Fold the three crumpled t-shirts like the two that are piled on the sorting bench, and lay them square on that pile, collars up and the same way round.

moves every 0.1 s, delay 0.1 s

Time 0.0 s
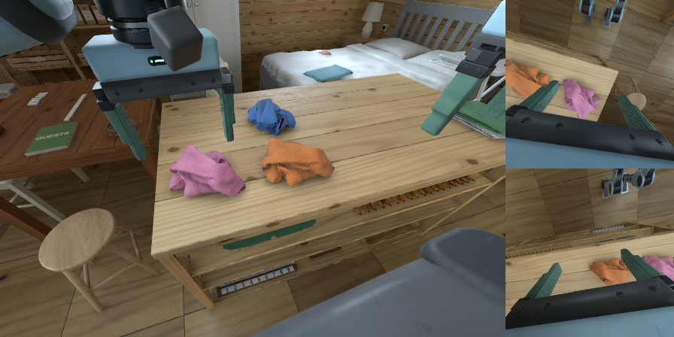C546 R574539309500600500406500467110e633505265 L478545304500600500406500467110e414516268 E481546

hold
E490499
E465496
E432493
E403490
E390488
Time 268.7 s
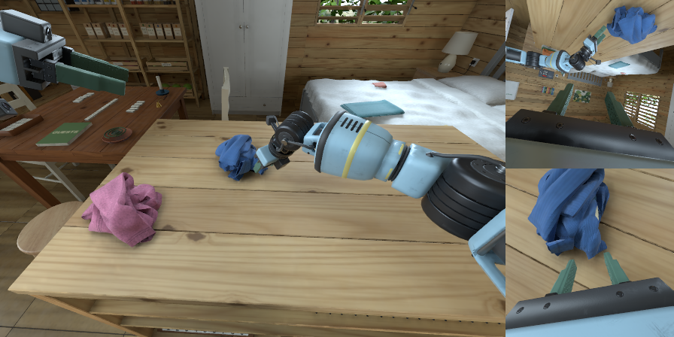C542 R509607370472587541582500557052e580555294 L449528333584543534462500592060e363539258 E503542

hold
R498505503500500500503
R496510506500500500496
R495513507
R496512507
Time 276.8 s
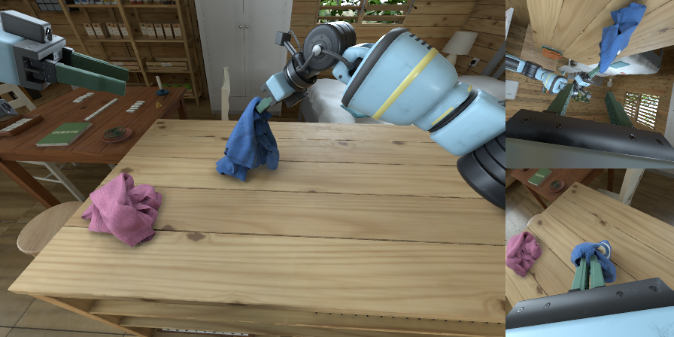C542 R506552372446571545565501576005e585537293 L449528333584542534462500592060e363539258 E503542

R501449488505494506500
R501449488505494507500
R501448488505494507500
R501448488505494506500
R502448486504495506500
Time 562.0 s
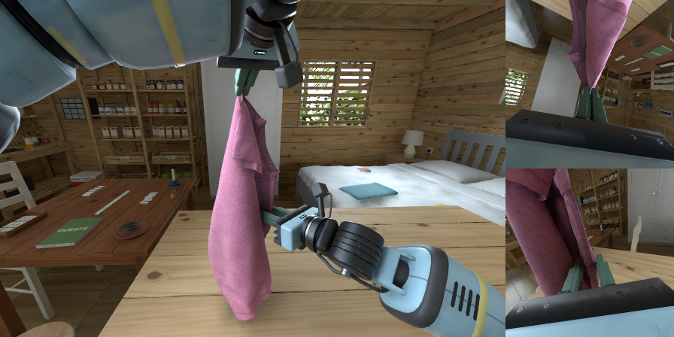C518 R507563358434511575575500566025e607582280 L495494352475553581405500470003e447500276 E500518

R500500499
hold
hold
R500499500500500500494
hold
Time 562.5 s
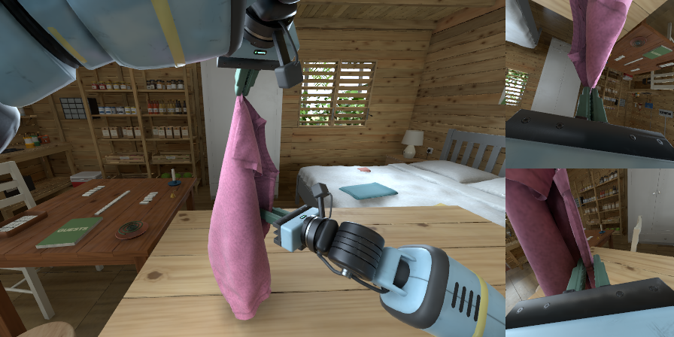C518 R507563357435511575575500566009e607582280 L495494352475553581405500470003e447500276 E500518

R500500499
R500500499500500500495
hold
hold
hold
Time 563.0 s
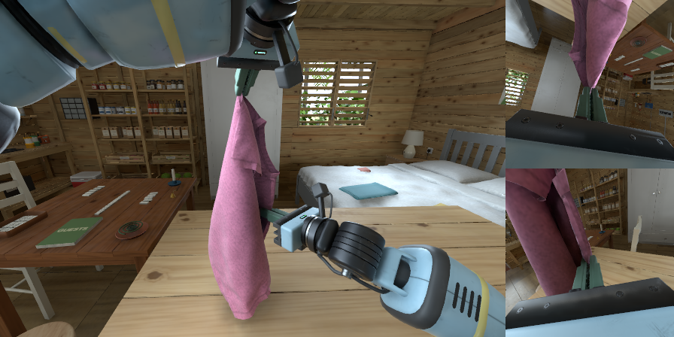C518 R507563357435511575575500566003e607582280 L495494352475553581405500470003e447500276 E500518

hold
R500500499500500500490
hold
R500500500
hold
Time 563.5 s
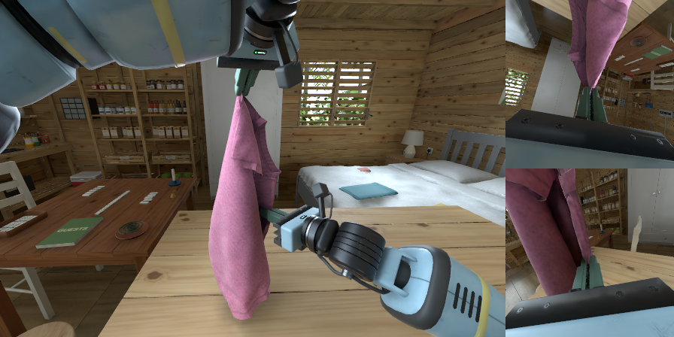C518 R507563357435511575575500566003e607582280 L495494352475553581405500470003e447500276 E500518

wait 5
R501498500500499499500 L498500501500502501500
R504496501501499497500 L495500502501504503500
R506493502502499495500 L491499503501506505500
R507492503502498493500 L489499503501508506500
R509489504502497492500 L488498503501510508500
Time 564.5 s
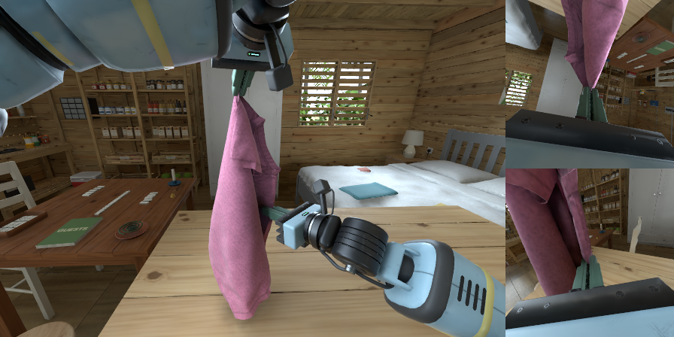C518 R509561358434513574574495567003e609577281 L492494353478551583403495477003e441500277 E500518

R511486504503497491500 L486497503501511509500
R511485503504497490500 L486497503501512509500
R509485503504497489500 L487499504501513510500e475508504
R508485504503497489500e507470500 L487500505501513510500
R509485504503497490500 L487500507501512510500
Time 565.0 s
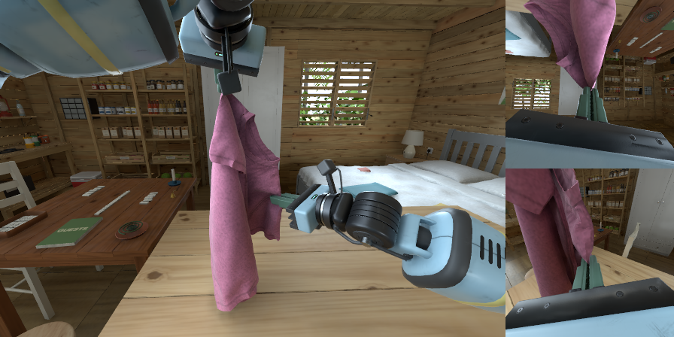C518 R514553360433521571568477570003e614562281 L485493355488546588402478499003e428503278 E500518

R509484503504497490500 L488500505501512510500e478510504
R510483503504497489500 L489501504501513509500e478514507
R509483504503497489500 L488502504501513509500
R509483504503497490500 L488502504501512510500
R508482503503497490500 L489501503501512510500
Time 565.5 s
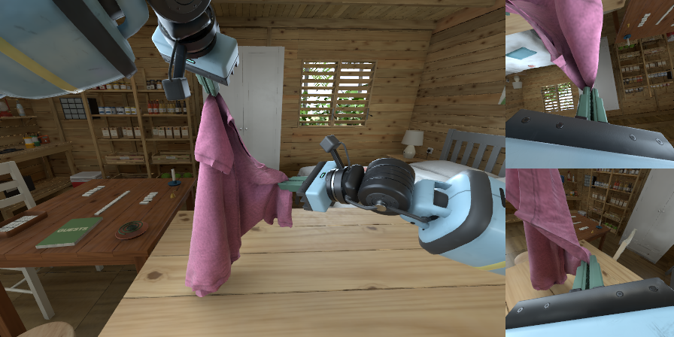C518 R519545362434529569558461572003e615550280 L478493357501544590410461520003e416508280 E500518

R508482503504497490500 L489502504501513510500
R506482503504497489500 L489502505501513510500
R506482504504497489500 L489502505501513509500
R506481504503497490500 L491503505501513509500
R506481504503497490500 L491503505502512510500
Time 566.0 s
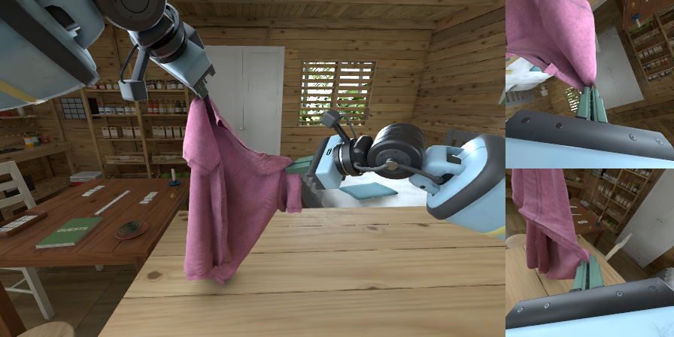C518 R523535364436537568545446571003e613542280 L473494360515543589426445539003e407513279 E500518

R505481504504497490500 L491503504502512510500
R505481504504497490500 L491504504501513509500
R505481504503497490500 L491504505501513509500
R505480503503497490500 L492504505501513510500
R504480503504498489500e491481500 L493504505501512510500
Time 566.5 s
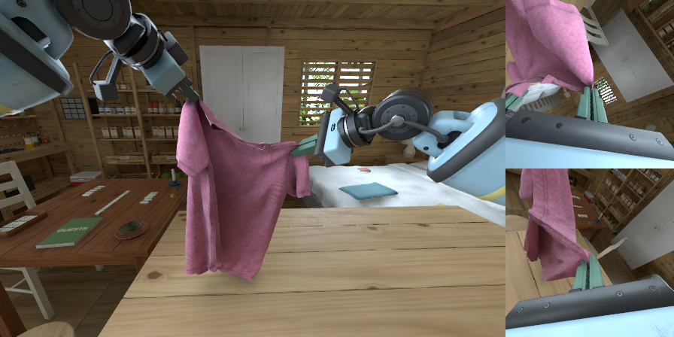C518 R526525366440544567529434570003e609534282 L468496362528545585448433553003e402517279 E500518

R503481503504498489500 L495504504501512510500
R502480503504497490500 L495504504502513510500
R502480504504497490500 L494506505501513510500
R502478505504497490500 L493505505501512509500
R502479505503497490500 L495505504501512509500
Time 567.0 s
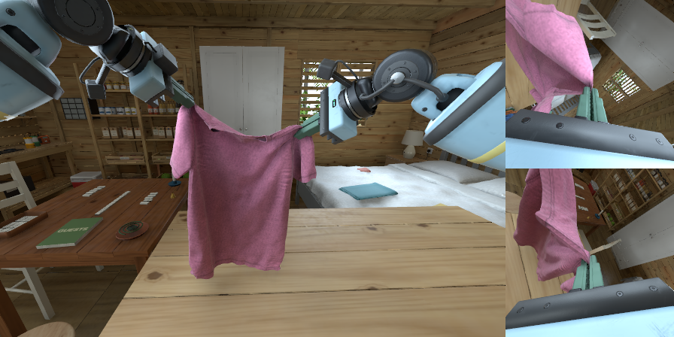C518 R527514368446550567512425566003e602526283 L465499365538550578475424560003e400520280 E500518

R502481504503498491500 L496505503501511509500
R501484503503498492500 L497504503501509507500
R501488502502499494500 L498502502501507505500
R501491501502499496500 L499502501501505504500
R501495500 L499501501
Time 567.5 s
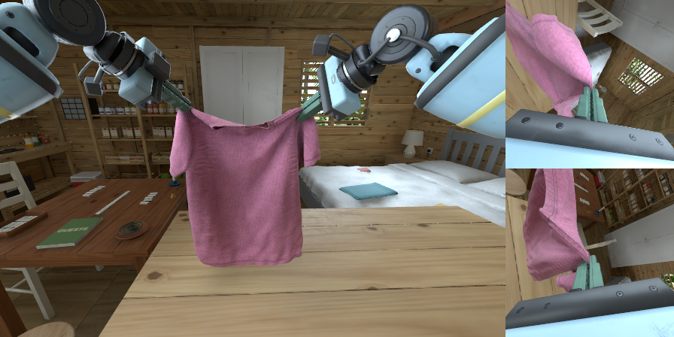C518 R528506369451555567498422562003e595519283 L463501366544554572496421561003e401521281 E500518

hold
hold
hold
hold
hold
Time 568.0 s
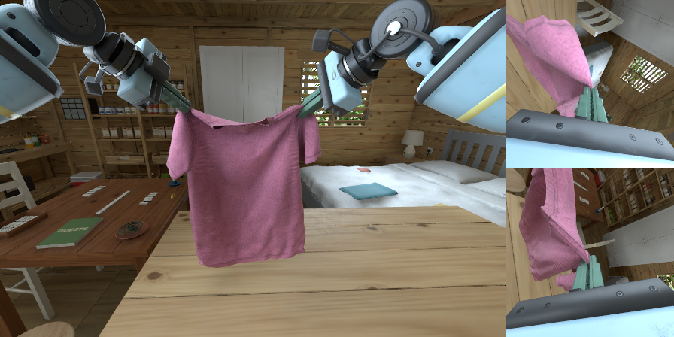C518 R528505369451555568497421562003e595519283 L463502367544554572497421561003e401521281 E500518

hold
hold
hold
hold
hold
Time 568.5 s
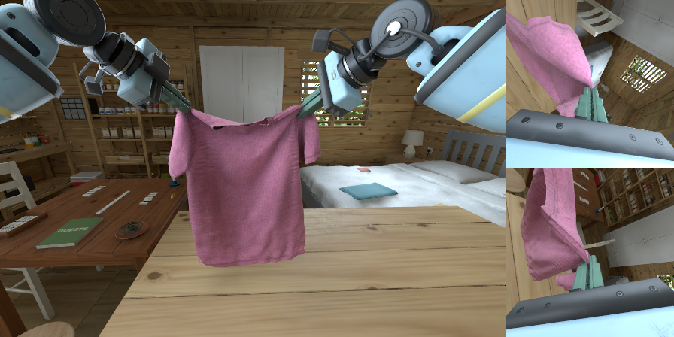C518 R528505369451555568497421562003e595519283 L463502367544554572497421561003e401521281 E500518

hold
hold
hold
hold
hold
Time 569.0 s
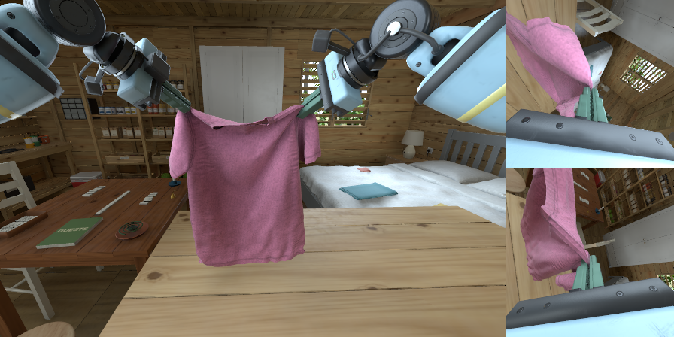C518 R528505369451555568497421562003e595519283 L463502367544554572497421561003e401521281 E500518

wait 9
R499500506 L500500505
R499501513501501499500 L499501511501499501500
R499503520503502499500 L498501520503499502500
R499504526505502499500 L497501526504498502500e513498504
R499508532505502499500 L498502532505497502500
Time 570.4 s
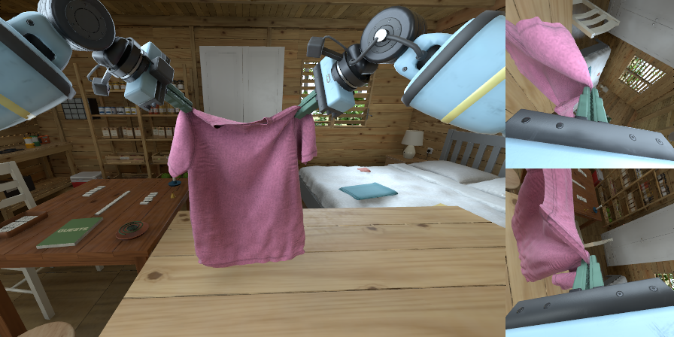C518 R527506377453553571498419559003e590520285 L462502374542552574498419559003e405520283 E500518

R499511536506503498500 L499502535506497502500
R500512537507504498500 L500505538506497502500
R500514537507504498500 L499507540507496502500
R500515536506503498500 L498510539506496502500
R499516532505503498500 L498514536505497502500
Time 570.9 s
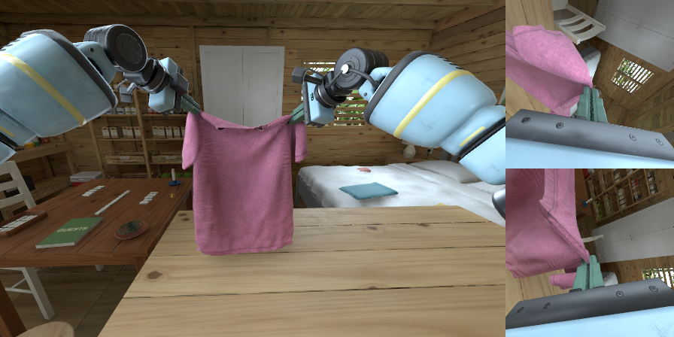C518 R527512396458547578497414550003e576523290 L461505394536546581498413550003e420521288 E500518

R499520527504504499500 L498520530504497502500
R499525521503504499500 L499526522503496502500
R499530506500502499500 L499532506499497501500e483516503
R498533491496500499500 L499535490496499500500
R499533481494500500500 L499534480494500499500
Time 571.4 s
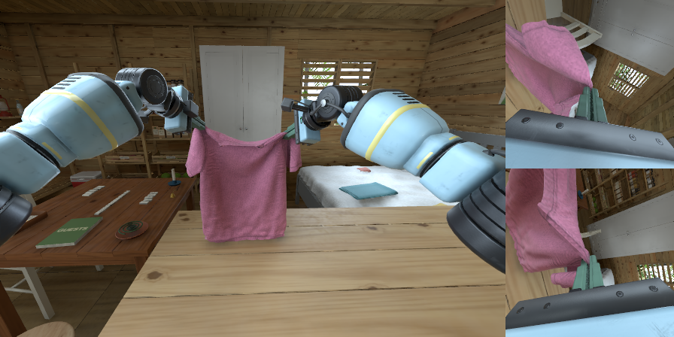C518 R526527403463546580498413549003e576530293 L461520401531546583498413549003e419528291 E500518

R498534478493500500500 L502535477493501499500
R500533479493499500500 L502532478493501500500
R501533479493499500500 L501532479494501500500e475511493
R502533479493499500500e524509494 L501533477494501499500
R502531478494499500500 L501532474493501499500
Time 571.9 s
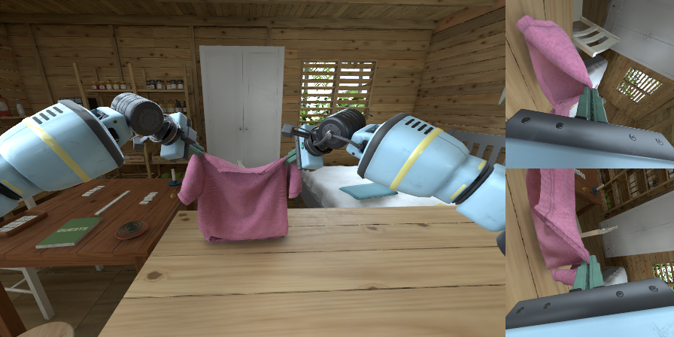C518 R527546392463556574498420559003e591537291 L461538390532555577497419559003e403536288 E500518

R502528478494499501500 L502529474493501499500
R502532478493499500500 L501534475493501499500
R500528478493499500500 L502530476494501499500
R499528476493499500500 L503529475494501500500
R500528476494499501500 L503528475494501500500
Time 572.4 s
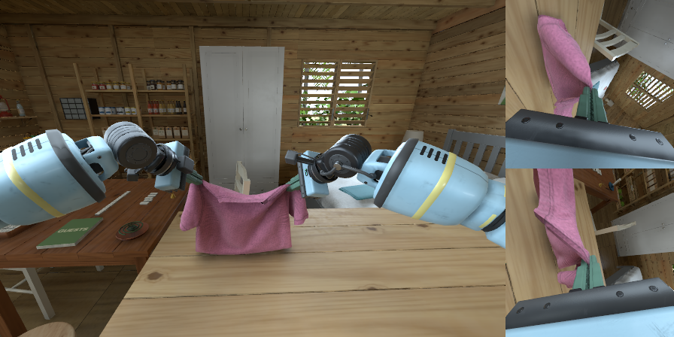C518 R527562380461564567497427568003e601542288 L463555376534563570497426567003e393543284 E500518

R503528476494499501500 L502529474493501499500
R503527475493499500500 L501529472493501499500
R502526473493499500500 L501528471492501499500
R502526472493499501500e515505492 L501527470492501498500
R503524472493499502500 L501525469492501498500e486507490
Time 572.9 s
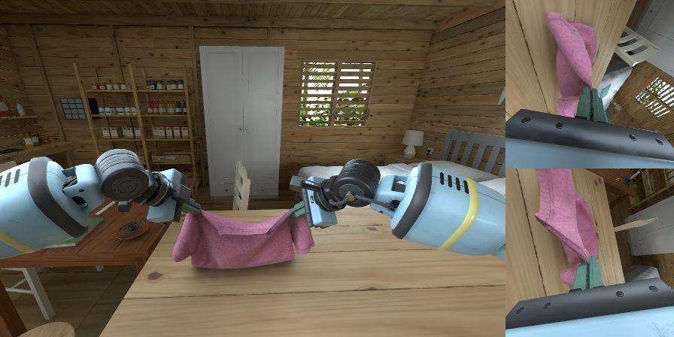C518 R528575366459570559497435576003e609546284 L464569361537570561496435576003e386548279 E500518

R502524471492499501500 L501524467492501498500
R501520471493499501500 L501518467493501498500
R502524470492499501500 L500528467491501498500
R501520469493499502500 L500525468492501498500
R501519469493499501500 L500525468492502498500
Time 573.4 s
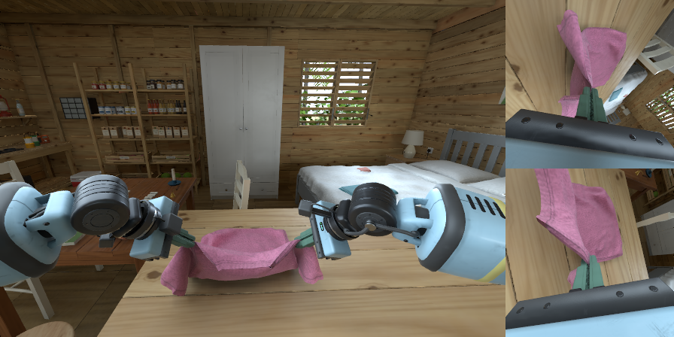C518 R529586349457576548498446584003e616549279 L464581343540577550495447585003e379552273 E500518

R500521469493499501500 L500524467492502498500e489506488
R499520469492499501500 L500523468492501498500
R500519468492499501500 L501522467492501498500
R500520468493498501500 L501523466492501498500
R501519468493499502500 L502521465492501498500
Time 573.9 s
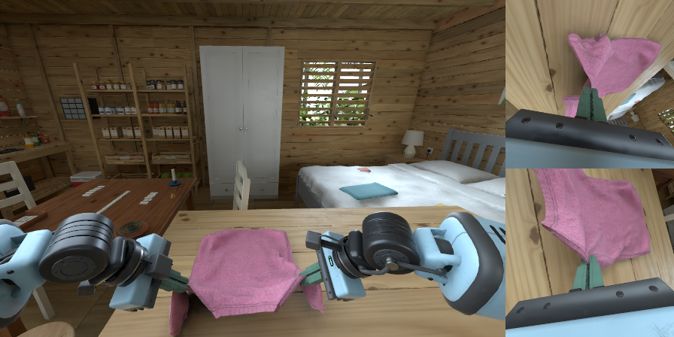C518 R529598333454581537497457590003e622554274 L464595325544581538495460591003e373557266 E500518

R501519468493499502500 L503521465492502498500
R502518468493499501500 L503522466492502497500e493505490
R501518467492499501500e509506491 L503522466491501497500
R501519465492499502500 L502521465491500497500
R501518465492499502500 L502520465491501498500
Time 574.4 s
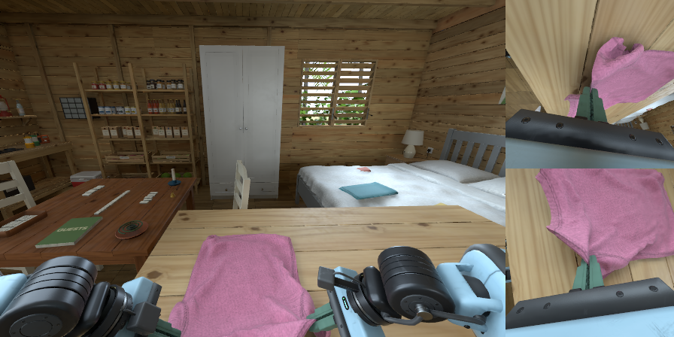C518 R530607315451584526497469595003e627557269 L466605306549584524495474597003e369560260 E500518

R501518464492499501500 L502521465490501498500
R501517465492499501500 L502520465490500497500
R500517466492500502500e507505490 L502519465490500497500
R500516465492500502500 L502519464490501497500
R500515465492499501500 L503518465491501497500
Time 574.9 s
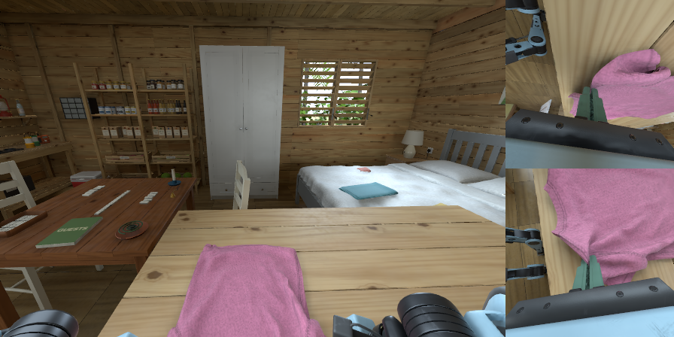C518 R530617296449585513497483598003e631562263 L467617288553584509495492600003e366565255 E500518

R501515469492499501500 L502516468491500498500
R501512474494499501500 L501512473492500498500
R501510480495500501500 L499509479494501499500
R501507485496500501500 L498506485496501499500
R501504492 L499503492
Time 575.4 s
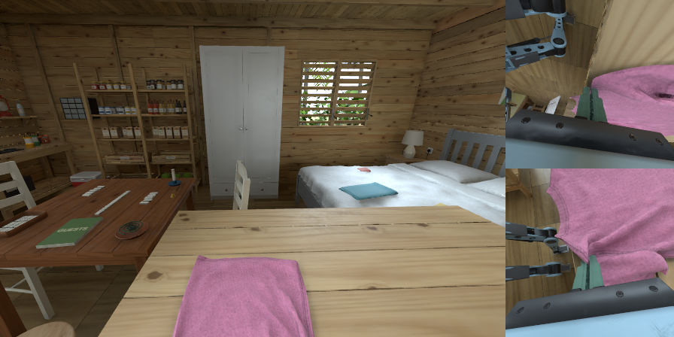C518 R531623283447585504496493600003e633565259 L467623274556583498496505600003e364568250 E500518

hold
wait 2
E500501
E500514
E500541
E500575
